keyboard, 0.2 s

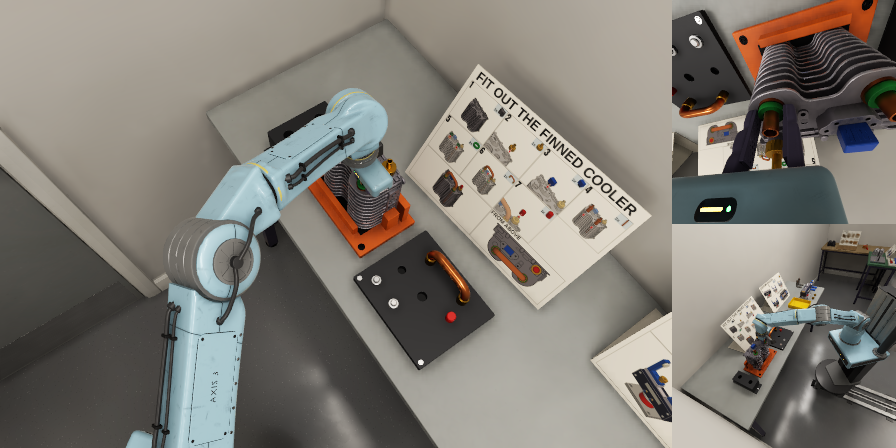R 49 888 508, 8 100 4, -55 1 84, 26. Base. Camera 1081, 0 91 42, 100 0 0

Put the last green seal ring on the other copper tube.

> a2 r1 w3 z15
